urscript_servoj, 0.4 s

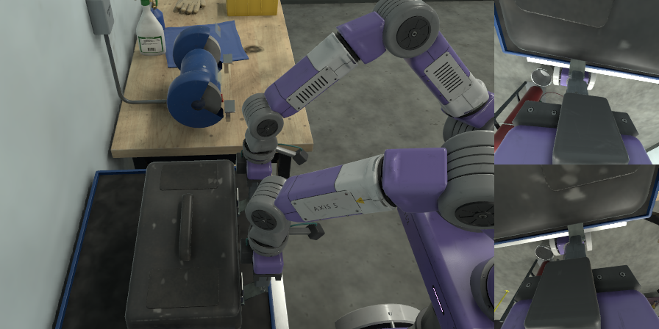R joints -18 38 -18 95 -12 47 11, 503 -161 1108, 5 0 -100, 0 -100 0, 0. L joints -21 43 -8 91 -19 50 27, 504 62 1109, 4 0 -100, 0 -100 0, 0. Torso joints 380. Camera 562 526 1882, -4 -71 -70, -100 5 1
servoj([-0.3087, 0.6653, -0.3219, 1.6658, -0.2172, 0.8197, 0.1938]) # right
rq_move(255) # right
servoj([-0.3675, 0.7519, -0.1399, 1.5961, -0.3324, 0.8751, 0.4789]) # left
rq_move(255) # left
set_torso([0.380])

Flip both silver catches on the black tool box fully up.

servoj([-0.3496, 0.6357, -0.3792, 1.8928, -0.2839, 0.4994, 0.2656]) # right
servoj([-0.4538, 0.7242, -0.2366, 1.8358, -0.4433, 0.5525, 0.6242]) # left
rq_move(254) # left
